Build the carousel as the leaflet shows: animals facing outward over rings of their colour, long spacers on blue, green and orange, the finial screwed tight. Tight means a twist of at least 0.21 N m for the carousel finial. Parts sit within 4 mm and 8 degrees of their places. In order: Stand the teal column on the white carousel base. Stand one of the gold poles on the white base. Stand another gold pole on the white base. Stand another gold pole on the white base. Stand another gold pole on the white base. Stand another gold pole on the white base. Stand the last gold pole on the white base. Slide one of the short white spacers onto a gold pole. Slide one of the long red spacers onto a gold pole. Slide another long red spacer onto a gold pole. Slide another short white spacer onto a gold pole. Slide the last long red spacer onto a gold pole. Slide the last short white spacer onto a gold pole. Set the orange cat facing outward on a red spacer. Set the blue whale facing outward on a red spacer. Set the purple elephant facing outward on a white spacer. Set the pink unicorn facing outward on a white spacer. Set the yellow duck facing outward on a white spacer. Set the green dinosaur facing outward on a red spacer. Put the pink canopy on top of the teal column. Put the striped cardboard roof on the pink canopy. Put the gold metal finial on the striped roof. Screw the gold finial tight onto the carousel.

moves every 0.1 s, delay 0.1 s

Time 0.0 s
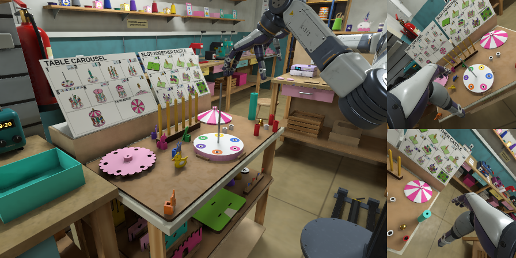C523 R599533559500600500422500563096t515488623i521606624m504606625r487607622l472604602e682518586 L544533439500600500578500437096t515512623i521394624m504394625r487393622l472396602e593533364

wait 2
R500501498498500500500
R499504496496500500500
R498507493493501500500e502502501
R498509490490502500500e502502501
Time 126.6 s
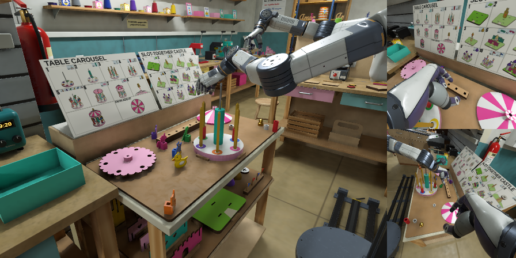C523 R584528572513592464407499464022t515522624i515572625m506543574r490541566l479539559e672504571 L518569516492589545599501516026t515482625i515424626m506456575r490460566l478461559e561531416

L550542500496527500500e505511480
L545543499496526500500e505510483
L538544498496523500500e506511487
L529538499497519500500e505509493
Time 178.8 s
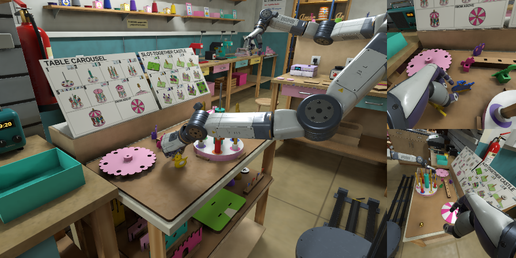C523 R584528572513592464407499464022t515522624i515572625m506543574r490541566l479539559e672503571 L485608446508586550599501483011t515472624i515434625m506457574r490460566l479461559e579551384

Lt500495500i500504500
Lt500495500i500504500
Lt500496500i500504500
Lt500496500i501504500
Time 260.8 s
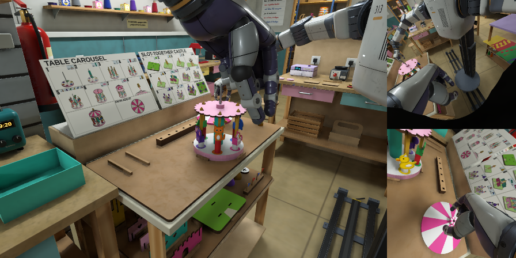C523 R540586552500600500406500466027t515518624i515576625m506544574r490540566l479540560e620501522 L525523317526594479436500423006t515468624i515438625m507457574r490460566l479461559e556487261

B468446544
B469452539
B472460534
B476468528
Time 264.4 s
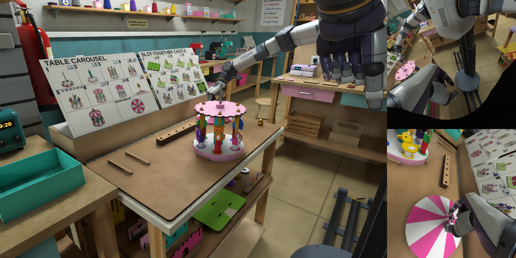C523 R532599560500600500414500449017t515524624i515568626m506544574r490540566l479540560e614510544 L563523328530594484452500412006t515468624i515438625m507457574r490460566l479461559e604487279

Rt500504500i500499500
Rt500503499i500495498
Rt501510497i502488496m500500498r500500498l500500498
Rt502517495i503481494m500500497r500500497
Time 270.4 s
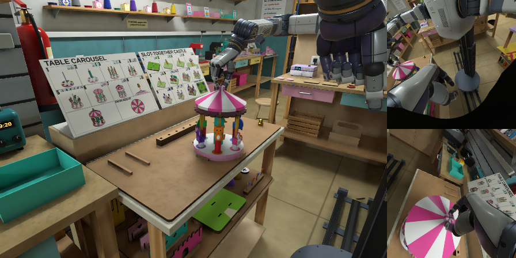C523 R528549469497600501413498452012t516528624i516563625m506545563r490542556l478542551e606495542 L563523328530594484452500412006t515468624i515438625m507457574r490460566l479461559e604487279

Re501525498
Re501522498
Re501522497
Re501523496
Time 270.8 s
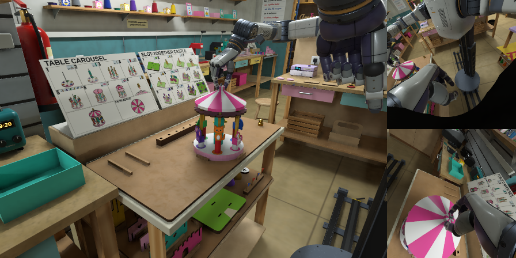C523 R528549469498600501413498452012t515528624i516563625m506545563r490542556l478542551e606503542 L563523328530594484452500412006t515468624i515438625m507457574r490460566l479461559e604488279

Re501525495
Re501527494
Re501528493
Re500528491
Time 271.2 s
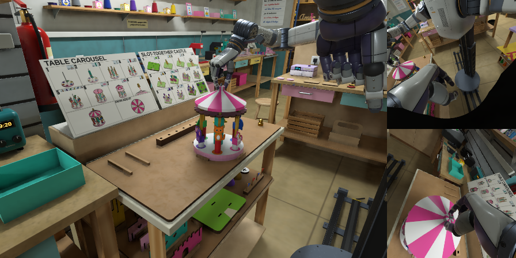C523 R528549469497600501413498452012t516528624i516563625m506545563r490542556l478542551e607512540 L563523328530594484452500412006t515468624i515438625m507457574r490460566l479461559e604488279

Re500529489
R500500499e499531487
Re499534484
Re498536481
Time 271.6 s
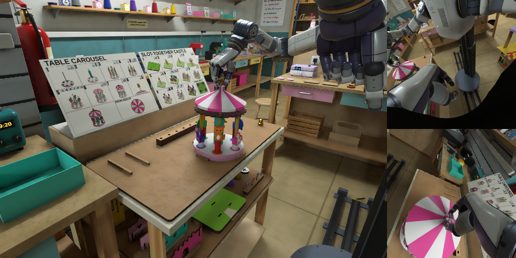C523 R528549469497600501413498452012t515528624i516563625m506545563r490542556l478542551e607524536 L563523328530594484452500412006t515468624i515438625m507457574r490460566l479461559e604487279

Re498538477
Re498535476
R500500500
Re499510492
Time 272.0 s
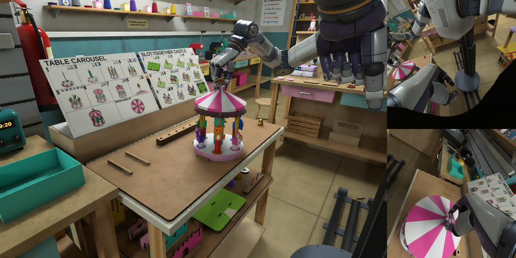C523 R528549469497600500412498452012t515528624i516563625m506545563r490542556l478542551e607537528 L563523328530594484452500412006t515468624i515438625m507457574r490460566l479461559e604488279

hold
hold
hold
Rt501513497i501488497
R503501499t500503499i500497499
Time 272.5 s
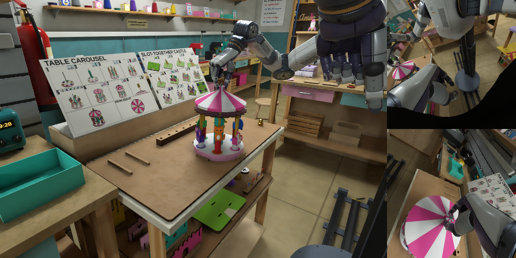C523 R528549469497600501412498452012t515528624i516563625m506545563r490542556l478542551e606540526 L563523328530594484452500412006t515468624i515438625m507457574r490460566l479461559e604488279

R512501494t500498500i500501500
R524501491500498499500t500496500i501503500
R540500498500490499500t501493500i501506499m500500501r500500501l500500501
R550500513500483499500t500490500i500513499m500498504r500500503
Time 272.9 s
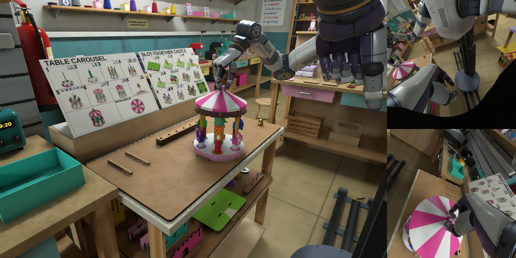C523 R532550467498600501413498451014t515527624i515566626m506545563r490542556l478542551e608540527 L563523328530594484452500412006t515468624i515438625m507457574r490460566l479461559e604488279

R549502528500479500500i500511500m500500506r500499503l501498505
R544506537500478500500i500506500m500500506r500498507l500499503
R537509541500478499500i500501500m500500506e559456534
R532512540500479499500m500499505r500500504l501498503e551463523
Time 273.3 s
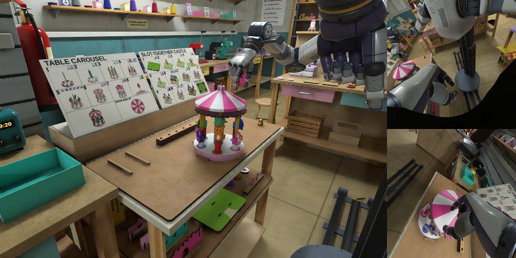C523 R550550475497600501427499431029t515517624i516578625m506545568r490541560l479540555e627532540 L563523328530594484452500412006t515468624i515438625m507457574r490460566l479461559e604488279

R529513539500480499500m500499504r500500502l501498503e544485509
R530518541500479499500r500500502
R534524548500477499500t500500501l500500502
R537531553500474499500
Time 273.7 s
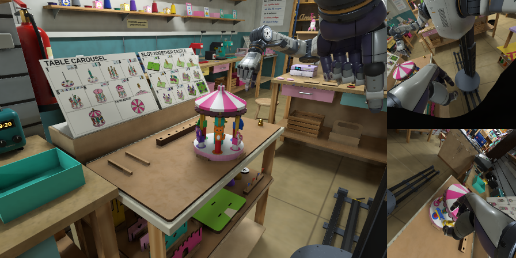C523 R560554488498600500446499416029t515517624i516577625m506543574r490541564l479538558e645525544 L563523328530594484452500412006t515468624i515438625m507457574r490460566l479461559e604487279

R537535554500473499500
R535539553501472499500
R533542551501472499500
R531545548501473498500
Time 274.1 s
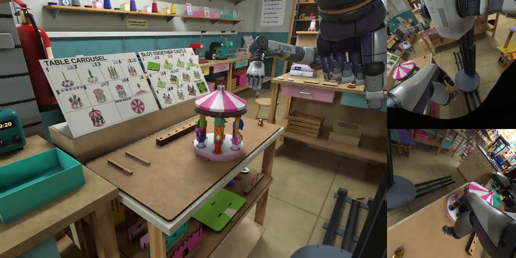C523 R576568510498600499481499402029t515517625i516578625m506543574r490540566l479539559e657531540 L563523328530594484452500412006t515468624i515438625m507457574r490460566l479461559e604487279

R530548545501473498500
R526548540501475499500
R522546534501477499500
R516541524502481499500
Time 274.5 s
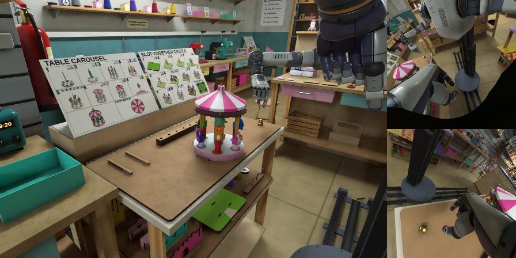C523 R587585528499600499516499401029t515517625i516578625m506543574r490540566l479539559e659531540 L563523328530594484452500412006t515468624i515438625m507457574r490460566l479461559e604487279

R509534515502486499500
R504524507501492500500
R501512503
R501504500500499500500
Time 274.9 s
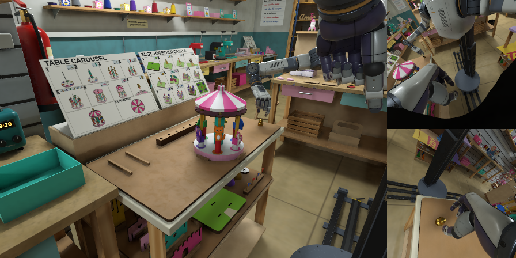C523 R592599535500600500535500406029t515517625i516578625m506543574r490540566l479539559e655531540 L563523328530594484452500412006t515468624i515438625m507457574r490460566l479461559e604487279

hold
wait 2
Rt500499500i500501501m500500501
Rt500493501i501508502m499501512
Rt500483501i504518501m498510532
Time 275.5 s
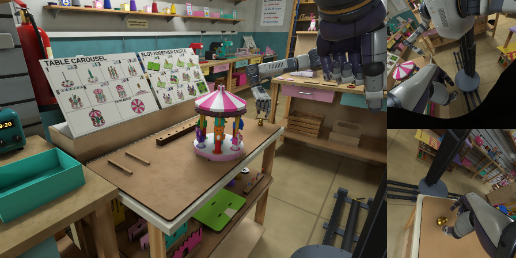C523 R592600535500600500536500407029t515517625i516578625m506543574r490540566l479539559e655532540 L563523328530594484452500412006t515468624i515438625m507457574r490460566l479461559e604487279

Rt500476499i506521500m499539547
Rt500478497i506519497m501559538
Ri505512497m502546519
Rm502527502
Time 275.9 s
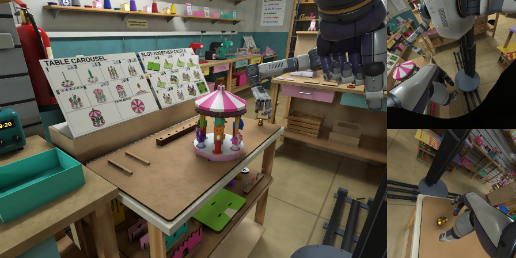C523 R592600535500600500536500407079t515494625i521601626m505576622r490540566l479539559e655532540 L563523328530594484452500412006t515468624i515438625m507457574r490460566l479461559e604487279

Rm500512500
hold
hold
Rm500501500
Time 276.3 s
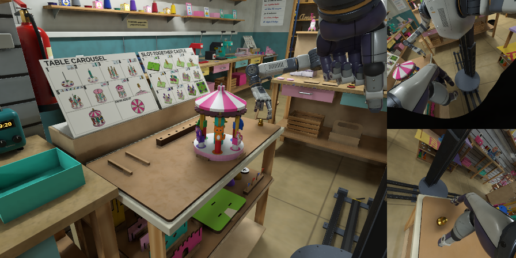C523 R592600535500600500536500407096t515488623i523602626m506605625r490540566l479539559e655532540 L563523328530594484452500412006t515468624i515438625m507457574r490460566l479461559e604487279

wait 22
R499514500t500506502i500499500m500496500
R499528500t500518502i500490500m500488500
R499534500
R499528500t500512500m500489500
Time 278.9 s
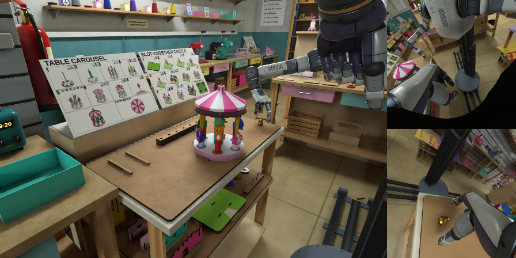C523 R592603535500600500536500407096t515490624i523600626m506604625r490540566l479539559e653534539 L563523328530594484452500412006t515468624i515438625m507457574r490460566l479461559e604487279

R500517500t500508499i500493499m500488500
Rt500511500i500490500m500488500
Rt500506500i500489500m500488500
Rt500504500i500491500m500495500
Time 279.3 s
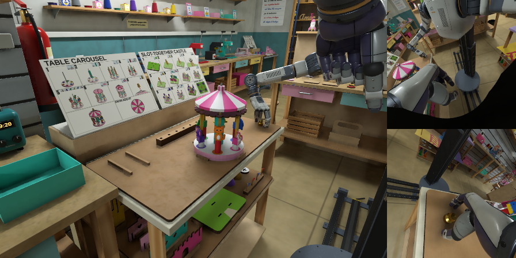C523 R591612535500600500536500407066t515508624i523589626m506589626r490540566l479539559e652537537 L563523328530594484452500412006t515468624i515438625m507457574r490460566l479461559e604487279

Rt500502500i500496500m500495500
Ri500497500m500497500
Rt500500499m500499500
Rt500507499i500495499m500496499r500500499l500501499
